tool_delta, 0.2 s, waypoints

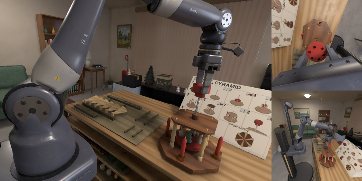R 255 123 487, 0 100 -1, -12 -1 -99, 61. Base. Camera 1287, 2 30 95, 100 -7 0

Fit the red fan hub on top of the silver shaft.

R500500502500500500494 B500500500
